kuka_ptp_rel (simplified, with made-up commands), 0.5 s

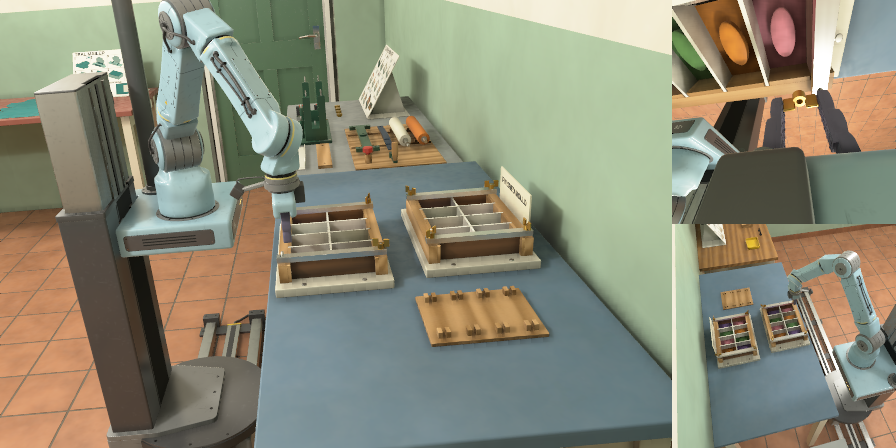R joints 65 33 13 105 -24 50 -63, 340 -409 111, 0 0 -100, 6 -100 0, 33. Torso joints 531. Base. Camera 404 -1569 603, 3 92 -39, 100 -6 -7

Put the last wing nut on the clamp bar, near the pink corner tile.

PTP_REL {A1 2.22, A2 1.84, A3 -0.39, A4 -3.17, A5 -0.34, A6 1.54, A7 -3.46}
GRIP(1.1)
